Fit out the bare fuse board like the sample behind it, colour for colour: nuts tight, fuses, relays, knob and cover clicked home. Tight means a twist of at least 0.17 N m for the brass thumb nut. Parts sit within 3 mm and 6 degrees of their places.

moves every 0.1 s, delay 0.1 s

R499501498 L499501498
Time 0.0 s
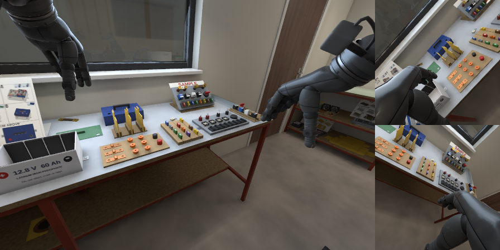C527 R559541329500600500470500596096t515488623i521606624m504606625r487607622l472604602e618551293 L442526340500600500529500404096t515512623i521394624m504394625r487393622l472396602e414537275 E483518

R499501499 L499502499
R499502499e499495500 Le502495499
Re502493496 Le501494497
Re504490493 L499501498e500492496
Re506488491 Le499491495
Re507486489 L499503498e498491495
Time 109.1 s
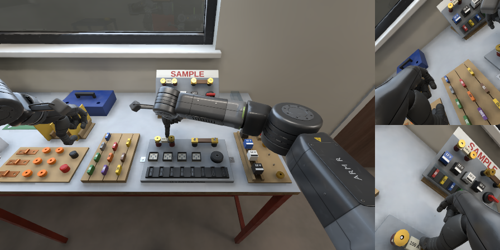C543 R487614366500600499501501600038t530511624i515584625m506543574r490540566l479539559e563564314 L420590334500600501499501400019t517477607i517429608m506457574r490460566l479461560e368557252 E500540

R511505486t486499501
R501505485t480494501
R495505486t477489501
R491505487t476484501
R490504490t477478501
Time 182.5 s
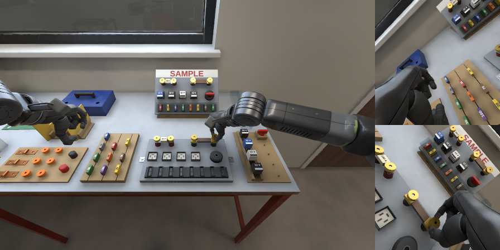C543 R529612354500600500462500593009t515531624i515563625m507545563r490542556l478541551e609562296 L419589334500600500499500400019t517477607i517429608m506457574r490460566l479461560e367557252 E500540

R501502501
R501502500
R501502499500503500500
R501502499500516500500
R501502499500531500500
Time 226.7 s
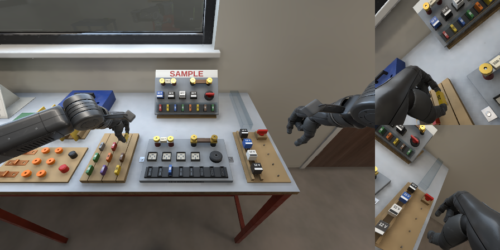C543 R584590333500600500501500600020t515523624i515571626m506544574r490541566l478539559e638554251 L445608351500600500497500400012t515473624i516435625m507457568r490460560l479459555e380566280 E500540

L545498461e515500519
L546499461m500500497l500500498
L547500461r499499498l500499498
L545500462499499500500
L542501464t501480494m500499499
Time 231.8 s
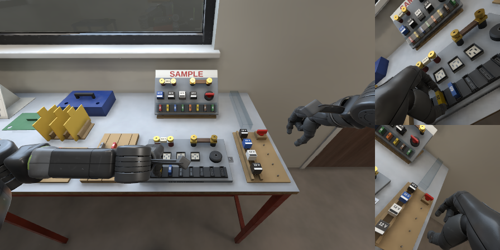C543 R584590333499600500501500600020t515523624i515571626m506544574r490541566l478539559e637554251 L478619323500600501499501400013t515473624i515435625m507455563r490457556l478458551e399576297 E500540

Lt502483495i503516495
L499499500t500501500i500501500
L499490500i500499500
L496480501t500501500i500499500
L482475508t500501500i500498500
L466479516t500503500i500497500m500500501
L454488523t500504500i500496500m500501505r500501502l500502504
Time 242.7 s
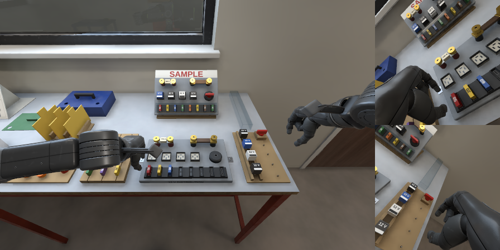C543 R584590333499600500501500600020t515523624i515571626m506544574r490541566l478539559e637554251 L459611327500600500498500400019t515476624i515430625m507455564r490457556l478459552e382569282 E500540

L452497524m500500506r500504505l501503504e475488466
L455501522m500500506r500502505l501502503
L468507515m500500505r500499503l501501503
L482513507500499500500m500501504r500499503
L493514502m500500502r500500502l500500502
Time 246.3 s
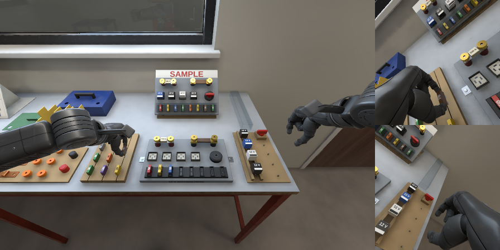C543 R584590333500600500501500600020t515523624i515571626m506544574r490541566l478539559e638554252 L452608335500600500500500400012t515472624i516434625m507456567r490460560l479460554e379566278 E500540

L558498492
L557498491m500500497r500499498l500499498
L558499490
L558499490m500499498r499499498l500499498e553503540
L559500490e557502536
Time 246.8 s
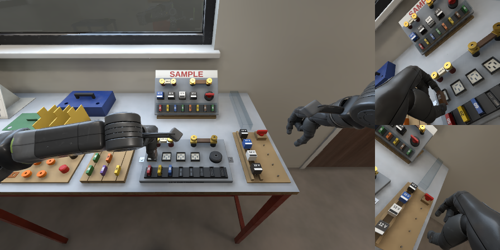C543 R584590333500600500501500600020t515523624i515571626m506544574r490541566l478539559e637554251 L480607331500600499500499400013t515472624i516434625m507456563r490458557l478459552e401569300 E500540

L559501489e560502531
L560500488e562501526
L559500487e562490522
L558500486e562480518
L555500486t503480494r500499500e558477513
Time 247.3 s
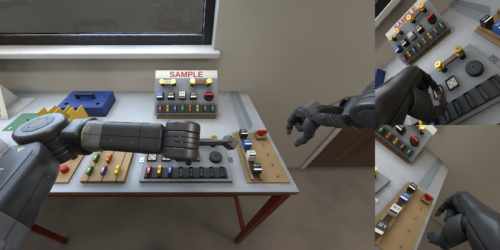C543 R584591333500600500501500600020t515523624i515571626m506544574r490541566l478539559e637554251 L509608326499600499500499400013t515472624i516434625m507455562r490458556l478458551e430566312 E500540

L549502488e553488507
L533508493e535498503
L517516496e519508500
L504517499
L499513500
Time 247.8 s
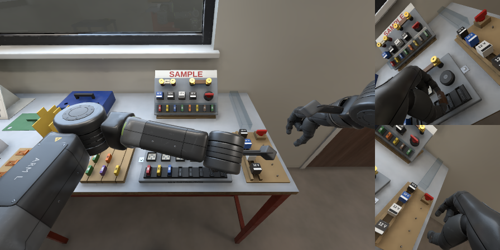C543 R583590333499600500501500600020t515523624i515571626m506544574r490541566l478539559e637554252 L523613322499600499500499400013t516472624i516434625m507455562r490457556l478458551e445565314 E500540

L498507500
hold
hold
hold
hold
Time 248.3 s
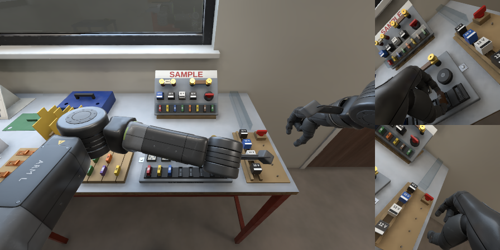C543 R583590333499600500501500600020t515523624i515571626m506544574r490541566l478539559e637554251 L523615323500600499500499400013t516472624i516434625m507455562r490457556l478458551e445566314 E500540

hold
hold
L498498499
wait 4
L498499500
L497499500
L497500499
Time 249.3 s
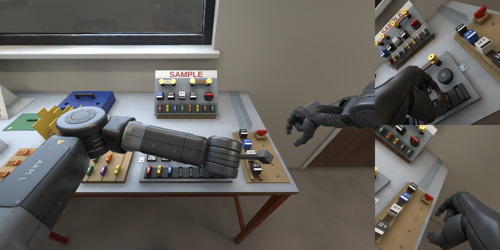C543 R583590333499600500501500600020t515523624i515571626m506544574r490541566l478539559e637554251 L522615323500600499500499400013t516472624i516434625m507455562r490457556l478458551e444566314 E500540

L498501499
L499503499
L499503500
L499504499
L499503499
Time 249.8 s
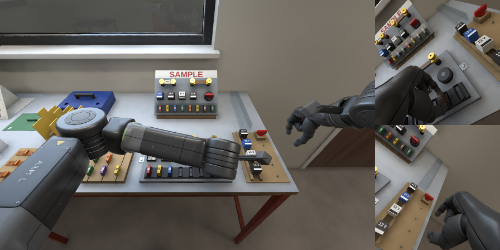C543 R583590333499600500501500600020t515523624i515571626m506544574r490541566l478539559e637554252 L522617323500600499500499400013t516472624i516434625m507455562r490457556l478458551e444567314 E500540

L498503499
L498503499
hold
hold
hold
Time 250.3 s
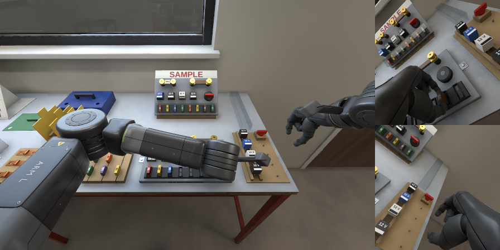C543 R583590333499600500501500600020t515523624i515571626m506544574r490541566l478539559e637554252 L522617323500600500500500400013t516472624i516434625m507455562r490457556l478458551e444567314 E500540

L499501499
hold
L499502499t504471489i504528489m500500501l500500501
L499504499t505466485i506533486
L499506499t505465485i506534485
L499508499l501500500
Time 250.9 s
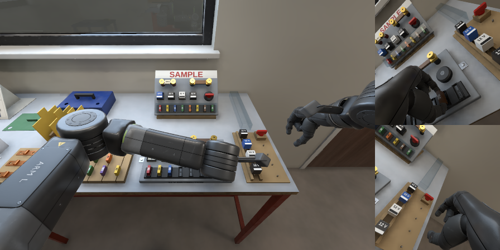C543 R583590333499600500501500600020t515523624i515571626m506544574r490541566l478539559e637554252 L522618323500600500499500400012t516471624i515434625m507455563r490457556l478458551e444568314 E500540

L499510499m500500499
L498511499
L498512499
L498511499
L498513500t503466485
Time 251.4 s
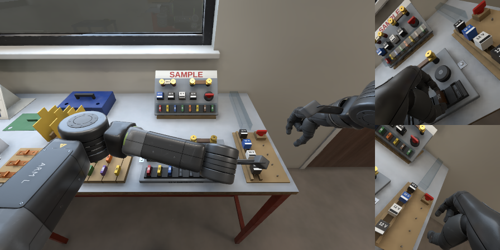C543 R583590333500600500501500600020t515523624i515571626m506544574r490541566l478539559e637554252 L522620323500600500499500400012t516471624i515434625m507455562r490457556l478458551e444569314 E500540

L498515500
L499499500
hold
L499499500
hold
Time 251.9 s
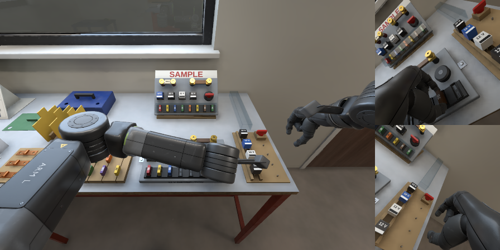C543 R583591333499600500501500600020t515523624i515571626m506544574r490541566l478539559e637554251 L522620323500600500499500400012t515472624i515434625m507455562r490457556l478458551e444569313 E500540

hold
hold
L498499499t502480494i504520494
L498497499t500498500i500502500
L497487498t500501500i500499500
L494477499t499501500i499499500
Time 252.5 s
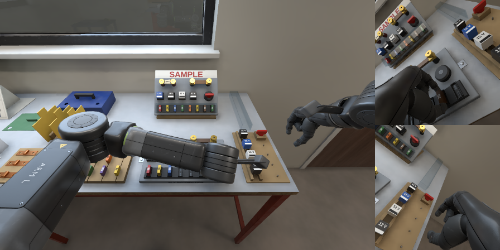C543 R583590333499600500501500600020t515523624i515571626m506544574r490541566l478539559e637554251 L522619323500600499500499400014t516473624i515433626m507455562r490457556l478458551e444569313 E500540

L478474501t500502499i500499499
L459481503t500506500i500496500m500501502r500501502l500501501e460487498
L444489507m500501507r500502504l501502503
L438495509t499503500i500498500m500501509r500501503l501503504
L439499509m500501507r500501506l501501505
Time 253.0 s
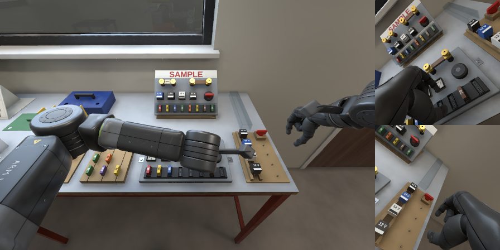C543 R583590333499600500501500600020t515523624i515571626m506544574r490541566l478539559e637554252 L506611324500600500499500400020t516478624i515429625m507456567r490459559l478460553e424564311 E500540

L441500509m499500505e440496477
L441499508r500501505l500501503e441494472
L438498508r500500502l500500502e440494465
L437499509501500500500m500500501r500500502l500500502e441496459
L438499511m500500501
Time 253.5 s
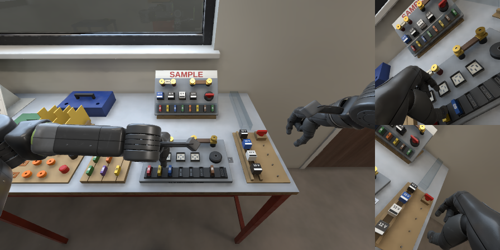C543 R584591333499600500501500600020t515523624i515571626m506544574r490541566l478539559e637554251 L477611329500600499499499400020t515478624i515428625m506457573r490460565l479461558e395562296 E500540

L439499511
L440498512
L441499510
L442501508
L443501505
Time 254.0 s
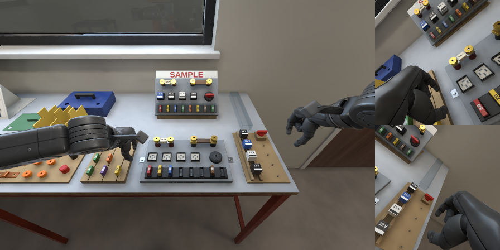C543 R584591333499600500501500600020t515523624i515571626m506544574r490541566l478539559e637554251 L449611335500600500499500400020t515478624i515428625m506457574r490459566l478461559e375561273 E500540

L445501504
L458505503
L475511502
L491513501
L498510501
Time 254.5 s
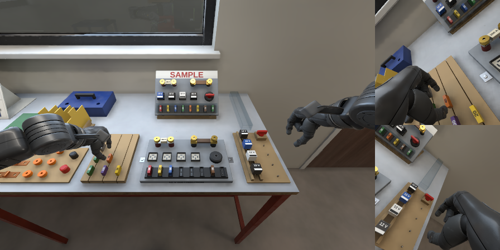C543 R584590333500600500501500600020t515523624i515571626m506544574r490541566l478539559e638554252 L429614336500600500499500400020t515478624i515428625m506457574r490459566l478461559e369561260 E500540

L501506501e501497503
Le501496503
hold
hold
L500499499
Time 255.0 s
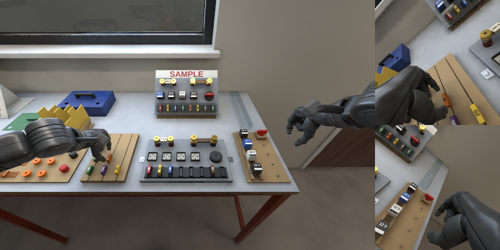C543 R584590333500600500501500600020t515523624i515571626m506544574r490541566l478539559e638554251 L429616336500600500499500400020t515478624i515428625m506457574r490459566l478461559e369560260 E500540

L501502499
L501506498
L502510498
L501511498
L500509500
hold
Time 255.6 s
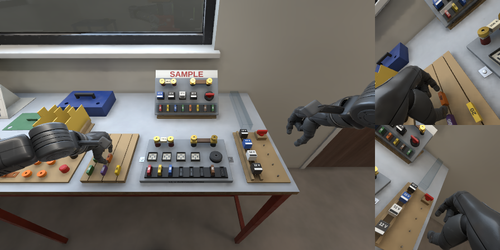C543 R584590333500600500501500600020t515523624i515571626m506544574r490541566l478539559e638554251 L430619336500600500499500400020t515478624i515428625m506457574r490459566l478461559e369561260 E500540

hold
L500500500
Lt500496500i500505500
Lt500490500i500510500
Lt500496500i500504500
Lt500501500
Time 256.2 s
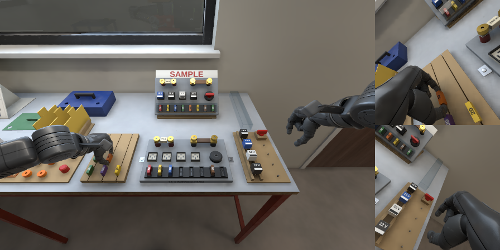C543 R584590333500600500501500600020t515523624i515571626m506544574r490541566l478539559e638554251 L430620336500600500499500400014t515474624i515433626m506457574r490459566l478461559e369561260 E500540

Lt501494499i501508498m500500499r500500499l500500499
Lt501486496i502515495m500500497r500500497l501500497
Lt502480494i503519494
Lm500500497r500500497
Lt502480494m500500497r500500497l501499498
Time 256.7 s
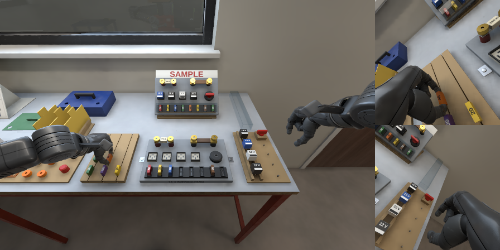C543 R584590333500600500501500600020t515523624i515571626m506544574r490541566l478539559e638554251 L430620336500600500499500400013t515473624i516435625m506457571r490460563l479461557e369561260 E500540

L499499500i502518494m500500497l501499498
L499495499t502481495m500500497r500500497l500500498
L500487499m500500497l500500498
L504476499m500500497r500499497l500500498
L510466499
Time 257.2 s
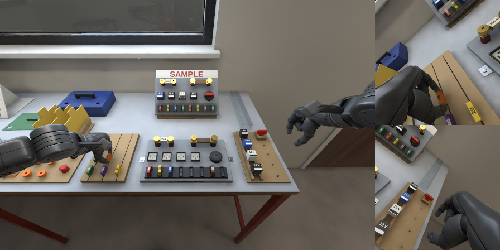C543 R584590333500600500501500600020t515523624i515571626m506544574r490541566l478539559e638554251 L430618336500600500500500400013t515473624i515435625m506456566r490460559l479460554e369560260 E500540

L524468497m500499497r500499498l500499498
L542482495
L556495493
L563499491t502481494m500499499r500499499l500499499
L564499490e537501555
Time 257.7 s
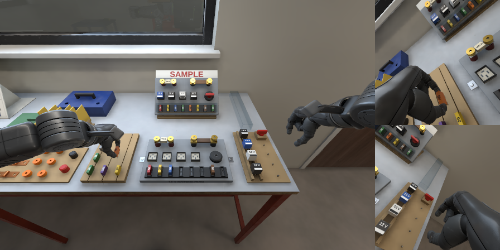C543 R584590333500600500501500600020t515523624i515571626m506544574r490541566l478539559e638554251 L447608334500600500500500400013t515473624i515435625m506455563r490459557l478459551e377560276 E500540

L564499489e544500555
L564498489e549500553
L563497489e554502549
L561497489e558501544
L559498489e560501538
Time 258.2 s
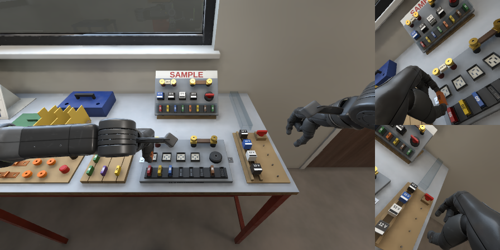C543 R584591333500600500501500600020t515523624i515571626m506544574r490541566l478539559e637554251 L477608329500600500499500400013t515473624i515434625m506455562r490458556l478458551e401561300 E500540

L557500489e561502532
L556501489e560503526
L546506490
L529514492
L512518495
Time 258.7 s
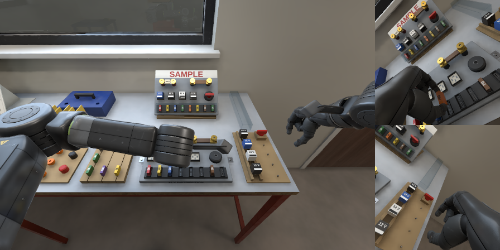C543 R583590333499600500501500600020t515523624i515571626m506544574r490541566l478539559e637554251 L503609324499600500500500400013t515473624i515434625m506455562r490458556l478458551e425563311 E500540

L502515497
L498509498
L498504499
hold
hold
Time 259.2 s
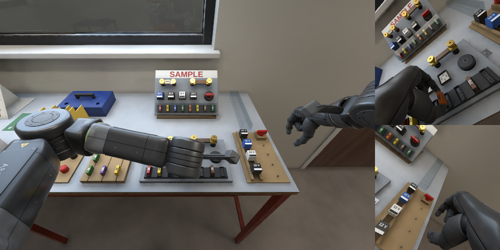C543 R583590333500600500501500600020t515523624i515571626m506544574r490541566l478539559e637554251 L505615323500600500500500400013t515473624i515434625m506455562r490458556l478458551e426566311 E500540

hold
hold
L499500499
L500501499
L500502499
L500502499
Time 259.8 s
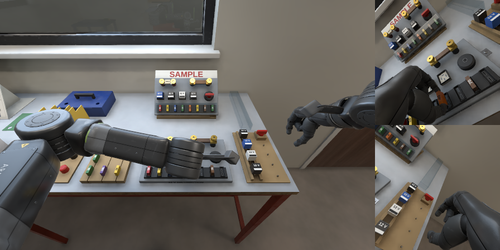C543 R583590333499600500501500600020t515523624i515571626m506544574r490541566l478539559e637554251 L505615323500600500499500400013t515473624i515434625m506455562r490458556l478458551e426566311 E500540

L499503500
L499503500
L499503500
L500503499
L499504499
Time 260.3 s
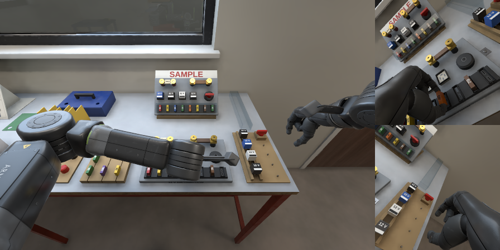C543 R583590333499600500501500600020t515523624i515571626m506544574r490541566l478539559e637554252 L505617323500600500499500400013t515473624i515435625m506455562r490458556l478458551e427567311 E500540

L499504499
hold
hold
hold
L499502499t502472490i505527490m500500501r499499500
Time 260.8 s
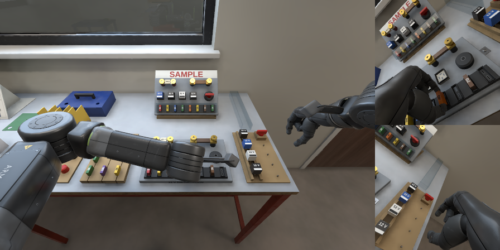C543 R583590333499600500501500600020t515523624i515571626m506544574r490541566l478539559e637554252 L505618323500600501499501400013t515473624i515434625m506455562r490458556l478458551e427568311 E500540

L499505500t503466486i506532486
L499507500i503533485
L500509500t502465485
L499510500t505466485m500500499
L497511500
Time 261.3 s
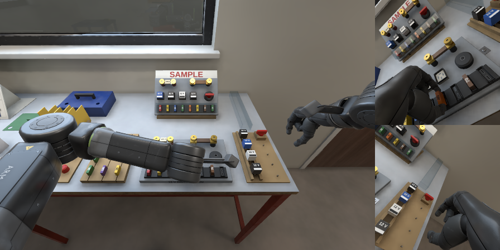C543 R583590333499600500501500600020t515523624i515571626m506544574r490541566l478539559e637554252 L505619323500600501500501400012t514472624i516435625m506455563r490457556l478458551e427569311 E500540

L497511500
L498511500
L498514500
L497516500e500504499
L499500501500500500500e501500500
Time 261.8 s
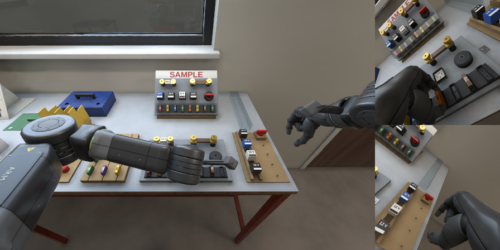C543 R583590333500600500501500600020t515523624i515571626m506544574r490541566l478539559e637554252 L505620324501600502500502400013t514473623i516436624m506455562r490457556l478458551e426570312 E500540

L498500500499500501500
hold
hold
hold
L499501500
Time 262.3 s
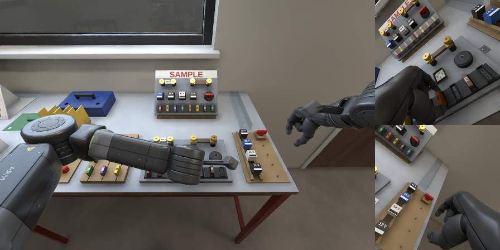C543 R583590333499600500501500600020t515523624i515571626m506544574r490541566l478539559e637554252 L505620323500600501500501400013t514473623i516436625m506455562r490457556l478458551e427570311 E500540

Lt504470489i504528488
L498500499499500500500t501487497i501512497
L498499499t500501500i499500500
L499491499i499499500
L497481499t500501500i500499500
L483475502t500502500i500499500
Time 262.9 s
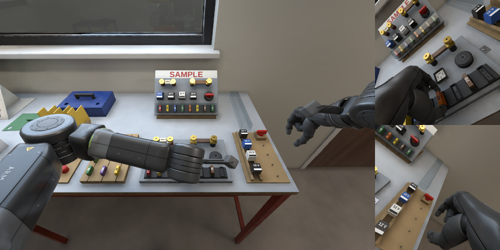C543 R583591333499600500501500600020t515523624i515571626m506544574r490541566l478539559e637554251 L505617323500600500500500400016t514475624i516433625m506455562r490457556l478458551e426568311 E500540

L463477504t500504500i500497500m500500501
L448485507m500501505r500500503l500501501e447488482
L443493508t501502500i500497500m500501506r500502506l501502505e442491475
L442498509m500500506r500501504l500502504e442494469
L441499509t501499500m500500506r500502506l501502504e443497463
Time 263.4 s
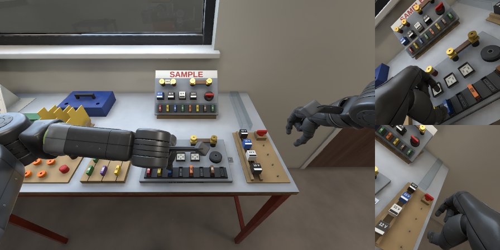C543 R583590333499600500501500600020t515523624i515571626m506544574r490541566l478539559e637554251 L483611327500600500500500400021t515479624i516430625m506456568r490458561l478460555e403563302 E500540

L442500509i499499500m500501505l501501505e446496459
L442500509m500500502l501500504e451495456
L442500508m500500502r500500502
L441500506t500500501
L441500507
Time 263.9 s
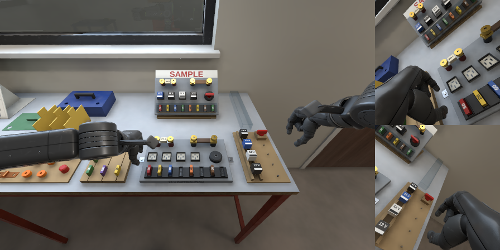C543 R584590333499600500501500600020t515523624i515571626m506544574r490541566l478539559e637554251 L455611331500600500499500400021t515478624i515428625m506456573r490459566l479461559e380561280 E500540

L442500510
L442500511499500501500
L444500510
L446501508
L448502508
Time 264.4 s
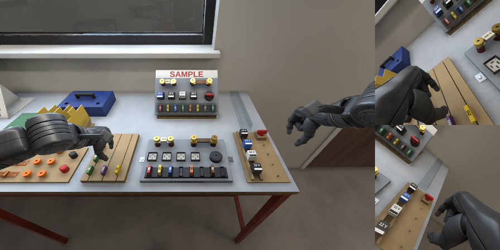C543 R584590333499600500501500600020t515523624i515571626m506544574r490541566l478539559e638554251 L428611335499600499499499400021t515478625i515428625m506456574r490459566l479461559e369560259 E500540

L460505505
L475510503
L490512500
L496510500
L499506499
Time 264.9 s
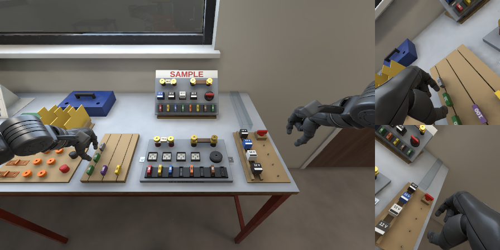C543 R584590333500600500501500600020t515523624i515571626m506544574r490541566l478539559e638554251 L417616337499600499499499400021t515478625i515428625m506456574r490459566l479461559e367560251 E500540

hold
L501500500
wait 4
L501500500
hold
L501500500
